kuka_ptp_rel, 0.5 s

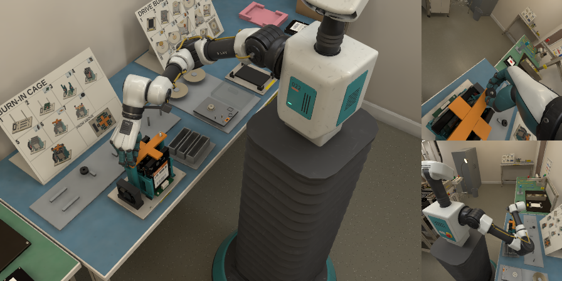R joints -2 60 126 59 -69 7, 418 -331 1055, 0 0 -100, 90 43 0, 19, tips 14 29 124, 23 62 125, 5 66 125, -10 42 56, -22 42 51. Torso joints 454. Base. Camera 893 483 2154, -47 -48 -74, -72 70 1

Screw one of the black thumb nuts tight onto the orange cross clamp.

PTP_REL {A1 0.75, A2 -8.53, A3 3.01, A4 -15.27, A5 -8.97, A6 13.94}
GRIP(4.0)
